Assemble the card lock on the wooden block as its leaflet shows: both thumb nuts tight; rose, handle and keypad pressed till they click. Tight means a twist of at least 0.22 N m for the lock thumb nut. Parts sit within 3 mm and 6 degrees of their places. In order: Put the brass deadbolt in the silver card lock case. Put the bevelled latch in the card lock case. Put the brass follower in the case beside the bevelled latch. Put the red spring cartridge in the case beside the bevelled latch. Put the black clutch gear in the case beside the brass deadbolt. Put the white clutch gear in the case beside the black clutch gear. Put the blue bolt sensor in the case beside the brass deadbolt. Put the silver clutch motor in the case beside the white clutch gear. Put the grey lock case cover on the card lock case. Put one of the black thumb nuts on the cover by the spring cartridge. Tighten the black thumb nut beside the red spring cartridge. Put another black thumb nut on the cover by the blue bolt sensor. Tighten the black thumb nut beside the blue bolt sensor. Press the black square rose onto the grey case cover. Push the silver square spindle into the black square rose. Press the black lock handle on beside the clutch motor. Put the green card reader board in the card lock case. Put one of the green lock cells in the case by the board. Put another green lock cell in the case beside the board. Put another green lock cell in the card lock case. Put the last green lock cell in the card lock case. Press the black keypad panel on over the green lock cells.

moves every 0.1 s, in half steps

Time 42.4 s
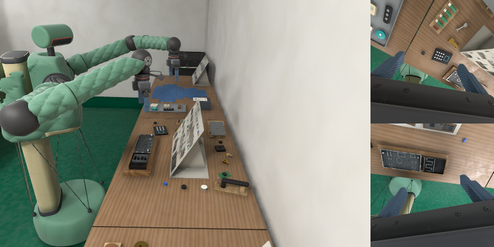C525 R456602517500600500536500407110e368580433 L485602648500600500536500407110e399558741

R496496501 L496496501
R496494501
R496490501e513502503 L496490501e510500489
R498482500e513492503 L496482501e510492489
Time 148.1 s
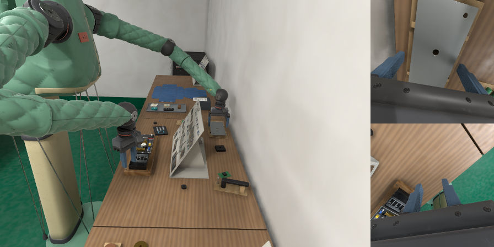C525 R449640457500600500446500416040e391538356 L563675625499600500400499503110e470556685

hold
hold
hold
L498500500
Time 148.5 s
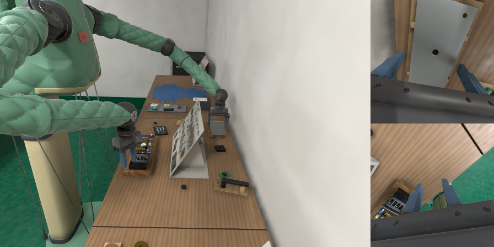C525 R449640457500600500446500416040e391538356 L562675624500600500400500503110e470556685

L500500500
hold
hold
hold
L494508501
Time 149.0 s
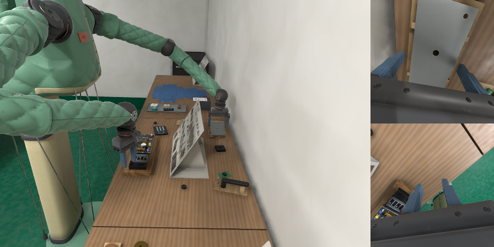C525 R449640458500600500446500416040e391538356 L563676624500600500400500504110e471556684

L490516500
L492514498
hold
L498500502
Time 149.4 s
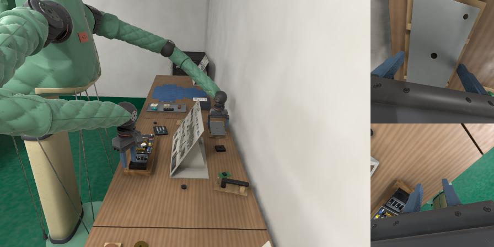C525 R449640458500600500446500416040e391538356 L562679624500600500400500504110e470558684

L497498504500500500460
L495498503500500500460
L498498502498500500460
L498498502498500500490
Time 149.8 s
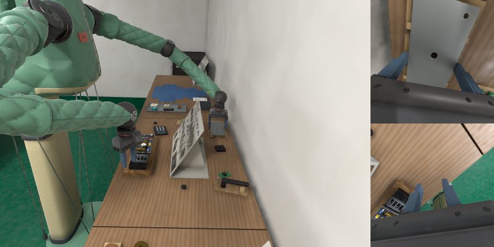C525 R449640458500600500446500416040e391538356 L562679624500600500400500504096e470558684

L498498502500500500490
L498498502500500500490
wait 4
L498484502
L493470503500504500500
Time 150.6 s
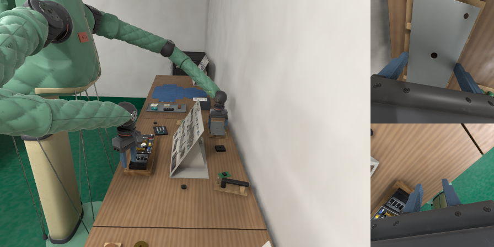C525 R449640458500600500446500416040e391538356 L561678624500600500400500504096e470557684

L468460510500518500500
L437460520500534500500
L409468529500550500500e462472558
L386476531500564500500e451468566
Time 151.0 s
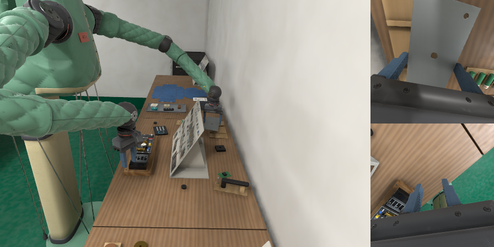C525 R449640458500600500446500416040e391538356 L553671627500600500402500522096e463550696

L381480528498568502500e447472563
L377482525498570502500e446474559
L376486521500570502500e447476553
L379484513500568500500e448478547
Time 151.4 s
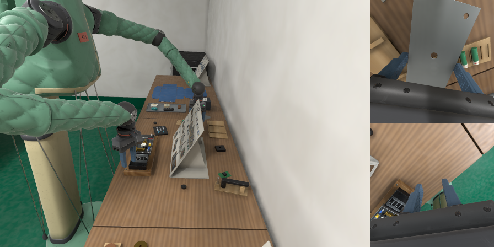C525 R449640458500600500445500416040e391538356 L523667633500600500431500572096e450543711

L379482505500568500500e451478542
L376478496500570502500e456476536
L381474483500568502500e464482528
L384472469500568500500e472486521
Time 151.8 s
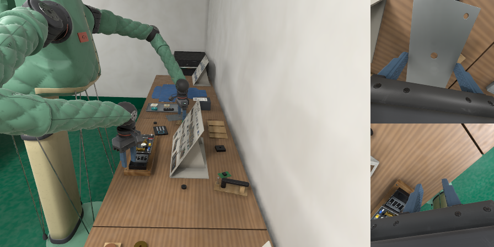C525 R449640458500600500446500416040e391538356 L500664633500600500470500595096e439538720

L391468452500568500500e490488508
L400468436500570502500e509492498
L412470420500570502500e532500480
L424474406500570500500e556504464
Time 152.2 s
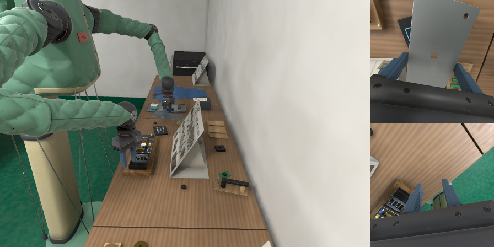C525 R449640458500600500445500416040e391539356 L475657619500600500529500596096e439536721

L440482397500566500500e576514445
L452490389500568500500e592522426
L466500383500568502500e608520407
L476506379500568502500e613520391
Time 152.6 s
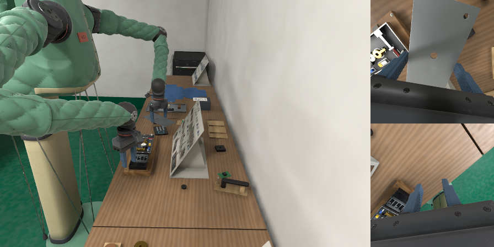C525 R449640458500600500446500416040e391539356 L465655596500600500573500568096e457540706

L489516380500568500500e609524379
L496524385498566500500e597522376
L500528394498564500500e587514378
L502530405498558500500e572514383
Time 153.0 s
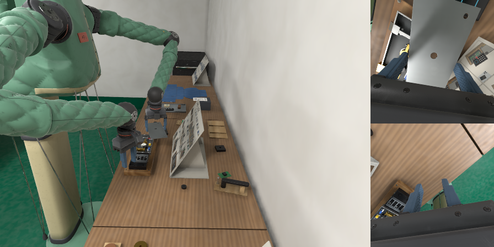C525 R449640457500600500446500416040e391539356 L463661570500600500597500523096e478544679

L505526430498542500500e548514410
L503522452500528500500e533512435
L501512476500514500500e517508463
Le507500487
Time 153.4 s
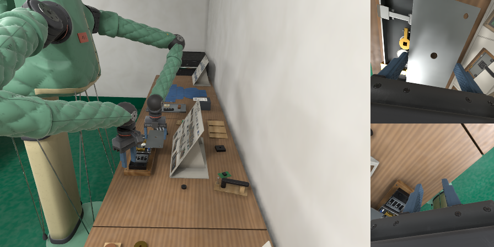C525 R449640457500600500446500416040e391539356 L464666558499600500600501501096e486547664

hold
hold
hold
hold
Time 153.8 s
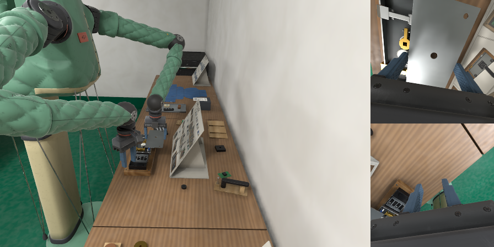C525 R449640458500600500446500416040e391539356 L464666558499600500600501500096e486547664

L478500500
L455502501
L445504502498500498500
L449504502e495522493
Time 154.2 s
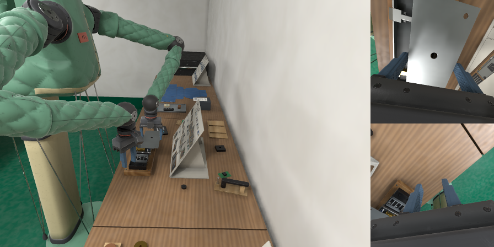C525 R449640457500600500446500416040e391539356 L457667558500600500600500500096e485551664

L449504500e498520489
L455504500e500516490
L473504501
L489506502
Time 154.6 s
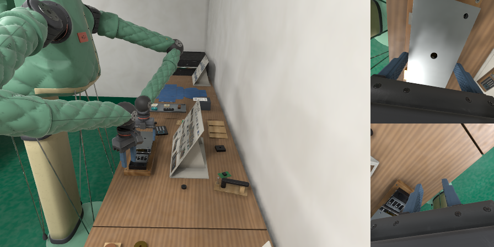C525 R449640458500600500446500416040e391539356 L448668558500600500600500501096e484555663

L498512502
L498514502
L498514502
L497514504
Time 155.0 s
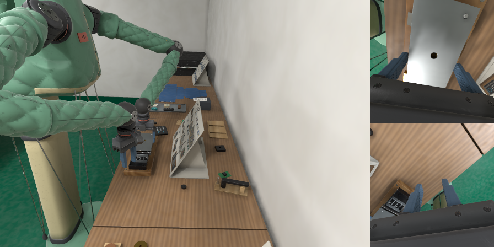C525 R449640458500600500446500416040e391539356 L448672558500600500600500500096e483557663

hold
hold
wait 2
L500500500500500500514
L498500500500500500510
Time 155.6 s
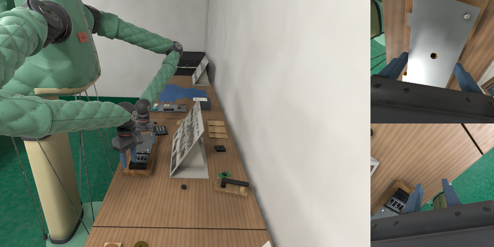C525 R449640458500600500446500416040e391539356 L448673558500600500600500501096e483558663

L498500502
hold
hold
hold
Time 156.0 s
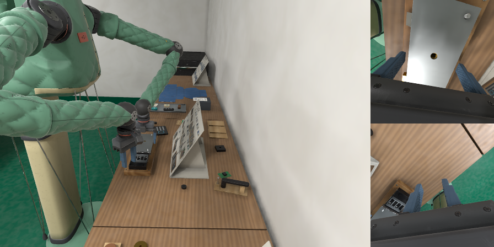C525 R449640458500600500446500416040e391539356 L448673558500600500600500500106e483558663

L498488502
L498468502
L501460518500490500500
L501464549500470500500e476478559
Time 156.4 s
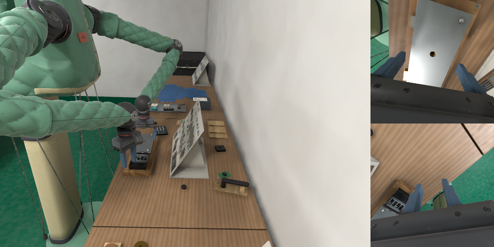C525 R449640457500600500446500416040e391539356 L449667561500600500600500507106e482555666

L501476580500452500500e453482595
L502486604500442500500e426490618
L505496619500434500460e408492629
L505504623500432500460e399488623
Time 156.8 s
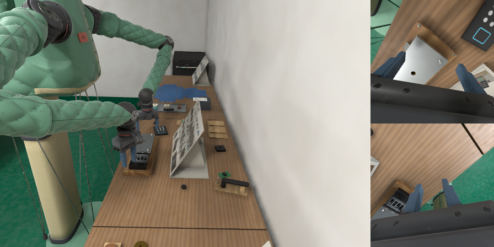C525 R449640458500600500446500416040e391539356 L450665580500600500590500544106e467552691

L505508621500432500460e397482612
L504508619500432500460e392480603
L504512615500434500460e395480590
L504518617500434500500e395480578
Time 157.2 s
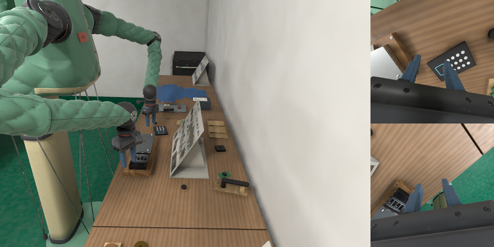C525 R449640458500600500445500416040e391539356 L451667606500600499556501583047e443548714

L504522619502432500500e399478570
L504524617500434500500e405478557
L507526613500440498500e418476547
L507526601500450498500
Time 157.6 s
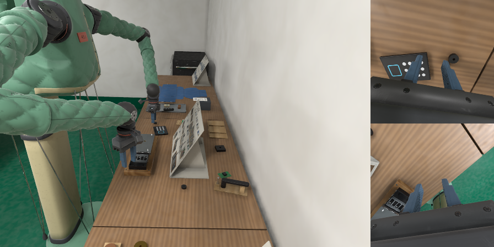C525 R449640458500600500445500416040e391539356 L453673634500600500505500600040e422543728

L506526583500466500500
L505522558500486500500
L501516537
L499506514
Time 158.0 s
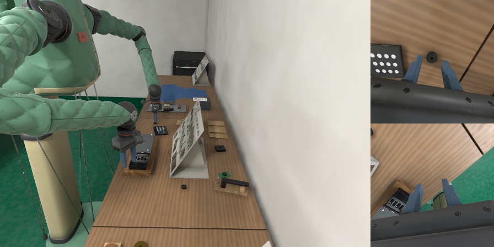C525 R449640458500600500446500416040e391539356 L454678646500600499494501600040e413541732

L498500502
hold
hold
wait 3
L498498498
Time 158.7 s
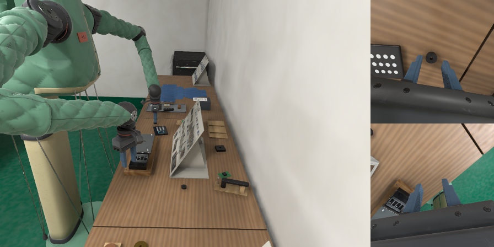C525 R449640458500600500446500416040e391539356 L454678645500600499495501600040e413541732

hold
hold
hold
L496512499502496500500
L492526498502494500500
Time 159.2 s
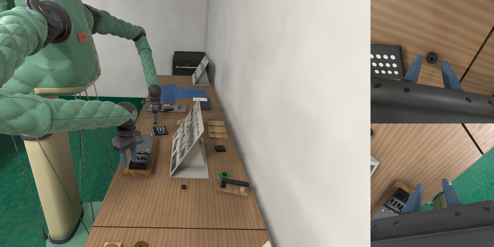C525 R449640458500600500446500416040e391539356 L454678645500600500494500600040e414542732

L494520499e518510491
L496508499
hold
L498498500
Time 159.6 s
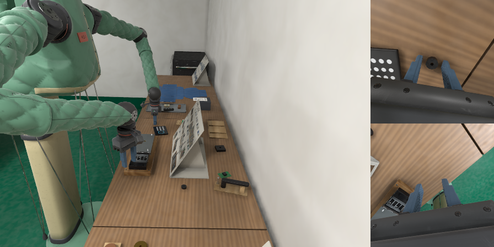C525 R449640458500600500446500416040e391539356 L454682645500600500492500600040e416544731

L498496500500500500460
hold
hold
hold
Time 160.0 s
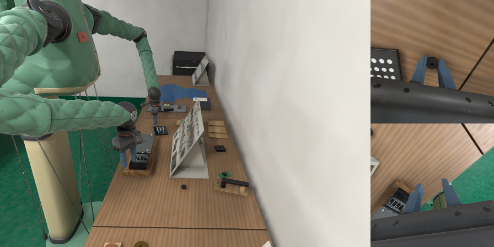C525 R449640458500600500446500416040e391539356 L454682645500600500492500600024e416544731

hold
hold
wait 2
L498486500
L499470496500498500500
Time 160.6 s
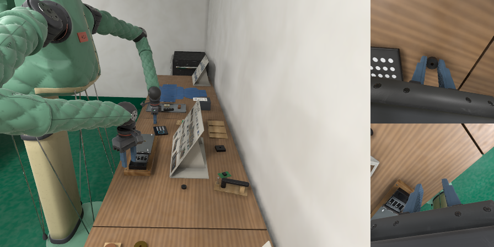C525 R449640458500600500446500416040e391539356 L454680644500600500492500600023e415543731

L500458478500496500500
L501452455500490500500
L502454425500474500500e540514481
L504462403500460500500e559530469
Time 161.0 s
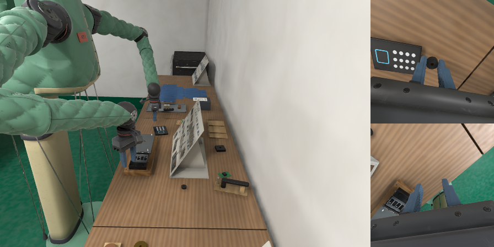C525 R449640458500600500445500416040e391539356 L454671632500600500478500598023e418543730

L505466391500454500500e564542462
L503470391500452500500e566548454
L499474392500454500500e567552448
L495476389500454500500e566558442
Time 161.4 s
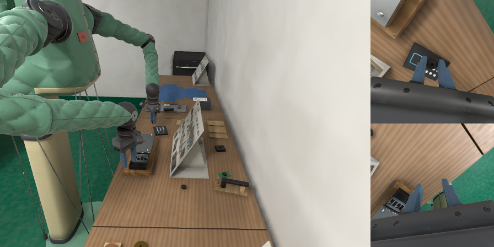C525 R449640458500600500446500416040e391539356 L455665608500600500445499583023e431553720

L493484391500454500500e564564435
L495492391500454500500e561570428
L499502402498458498500e553568429
L500508414498462498500e542562433
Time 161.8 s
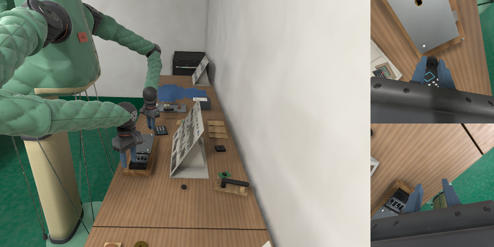C525 R449640457500600500446500416040e391539356 L454664585500600500421500561023e444568706

L498512438500470500500e529548446
L498512457500480500500
L496510479498490500500
L497502495
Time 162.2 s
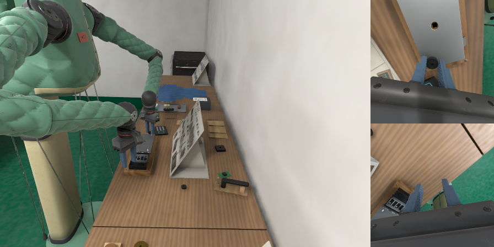C525 R449640457500600500446500416040e391539356 L454667577500600500413499550023e447576697

L498498502
hold
hold
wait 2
L497498504
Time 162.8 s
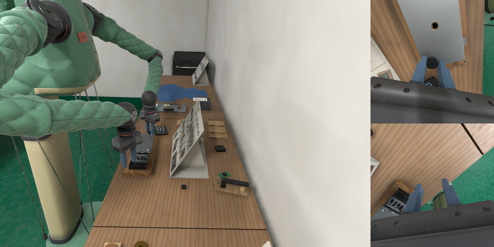C525 R449640457500600500446500416040e391539356 L454667577500600500413500550023e447576697

hold
hold
hold
L505498515
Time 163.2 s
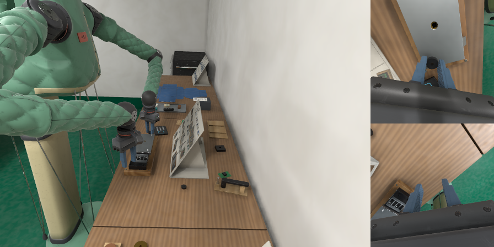C525 R449640458500600500446500416040e391539356 L454667577500600500413500550023e447576698

L512498525
L508502520500498500500
L502506511
L500510502
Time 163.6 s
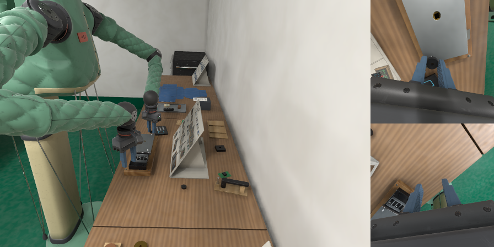C525 R449640458500600500446500416040e391539356 L456668581500600500413500549023e445575700

L498514500
hold
L497506504500508498500
L499500504500544498500e528478491
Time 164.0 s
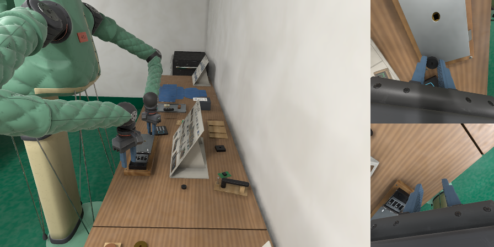C525 R449640457500600500446500416040e391539356 L456670580500600500416500555023e445576699

L499498504500582500500
L499498504500602500500e552454482
L499498504500606498500
L499498504500606498500e554450476
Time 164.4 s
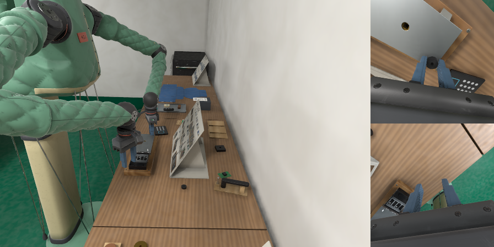C525 R449640458500600500446500416040e391539356 L456670580500600500477500597023e454567697

L499498504500604500500
L500498502500602500500e555448470
L500498502500604500500
L500498502500606500500e559444458
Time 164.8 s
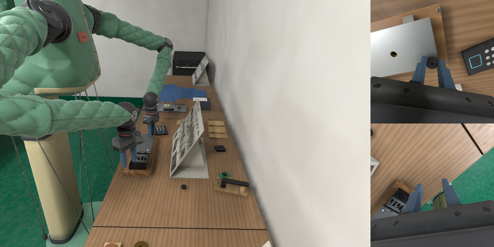C525 R449640458500600500446500416040e391539356 L456670580500600500552500586023e466556691

L500496502500604500500e560440455
L500496502500606500500e561436449
L500496502500602500500e559434446
L500496502500606500500e561432436
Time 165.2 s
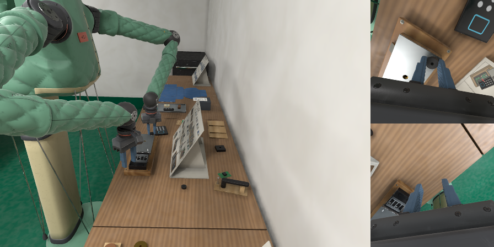C525 R449640457500600500446500416040e391539356 L456670580500600501597500523023e478543681

L500496500498604500500e561428426
L498496500498602500500
L498496500500604500500
L498496502500604500500e536452438
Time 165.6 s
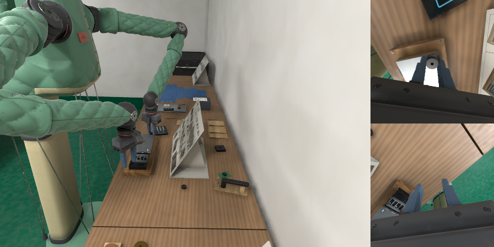C525 R449640457500600500446500416040e391539356 L456670580500600500585500448023e489529665

L498496502500604500500e518474469
L498496502500604500500e507492487
L498496502500600500500e503498493
L498496502500576500500e503498493
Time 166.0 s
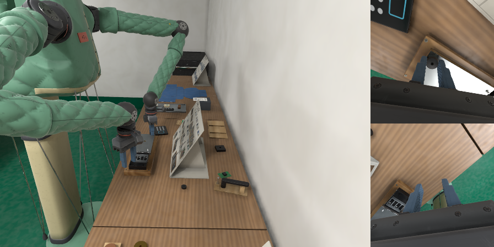C525 R449640458500600500446500416040e391539356 L456670580500600500526500404023e491526662

L498496502500550500515e503496493
L498496502500526500508
hold
hold
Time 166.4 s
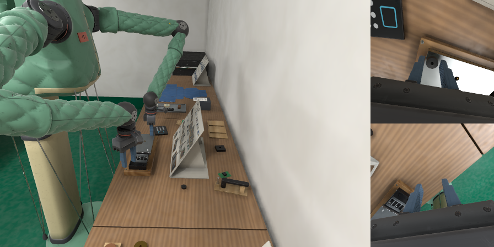C525 R449640457500600500446500416040e391539356 L456670580500600500510500400031e491526661

hold
hold
L498502502500484500500e484526530
L496504501500464500500e461558564
L495502505500436500500
